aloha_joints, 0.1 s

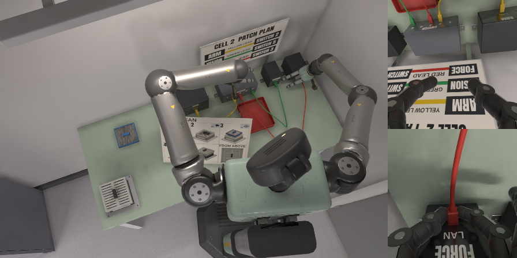R joints 76 35 -111 51 -43 8 5, 698 -361 48, 27 9 -96, -30 95 1, 7, tips 0 -13 144, 23 78 145, 0 12 146, -23 92 138. L joints 119 20 -113 109 -67 -2 90, 575 62 345, 40 -1 -92, -2 100 -2, 39, tips 0 30 145, 23 -102 129, 0 -28 147, -23 -103 129. Torso joints 869. Base. Camera -97 232 1620, 33 0 -94, -8 -100 -3
[2.079, 0.342, -1.980, 1.906, -1.176, -0.039, 1.565, 0.31, 0.000, 0.030, 0.145, 0.023, -0.102, 0.129, 0.000, -0.028, 0.147, -0.023, -0.103, 0.129, 1.333, 0.614, -1.941, 0.884, -0.757, 0.143, 0.085, 0.06, 0.000, -0.013, 0.144, 0.023, 0.078, 0.145, 0.000, 0.012, 0.146, -0.023, 0.092, 0.138, 0.869, 0.000, 0.000, 0.000]

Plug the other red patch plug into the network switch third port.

[2.079, 0.342, -1.980, 1.905, -1.176, -0.039, 1.564, 0.31, 0.000, 0.030, 0.145, 0.023, -0.103, 0.129, 0.000, -0.028, 0.147, -0.023, -0.103, 0.129, 1.330, 0.595, -1.939, 0.856, -0.765, 0.143, 0.101, 0.00, 0.000, 0.003, 0.137, 0.023, 0.078, 0.145, 0.000, -0.013, 0.134, -0.023, 0.089, 0.140, 0.869, 0.000, 0.000, -0.001]
